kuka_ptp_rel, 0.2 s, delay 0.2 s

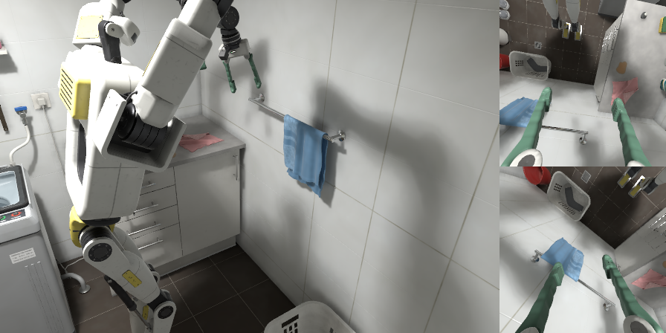R joints 164 9 -114 102 -68 36 133, 493 -85 1393, 30 -5 -95, -69 68 -25, 82. L joints 166 27 -121 101 -84 51 152, 449 248 1413, 0 0 -100, 0 100 0, 124. Torso joints 553. Camera -217 -1198 1776, 48 73 -48, 84 -54 1

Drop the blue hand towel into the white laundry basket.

R: PTP_REL {A1 -3.15, A2 -0.26, A3 -0.74, A4 3.27, A5 0.01, A6 -11.47, A7 -14.74}
R: GRIP(81.3)
L: PTP_REL {A1 0.10, A2 -0.16, A3 0.05, A4 -0.14, A5 -0.08, A6 0.09, A7 -0.03}
